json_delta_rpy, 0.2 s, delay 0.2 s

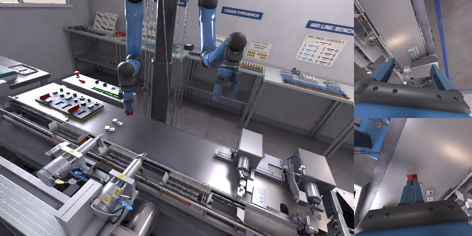R 465 -255 993, -3 2 -100, 100 10 -2, 4. L 661 161 1185, 21 -2 -98, -38 92 -10, 94. Base. Camera 1265 -220 1523, -78 23 -58, 20 97 12

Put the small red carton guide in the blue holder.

{"right": {"position": {"x": -17.7, "y": -43.2, "z": -0.4}, "rotation": {"roll": 0.8, "pitch": -0.1, "yaw": 5.6}, "grip": 0.00}}
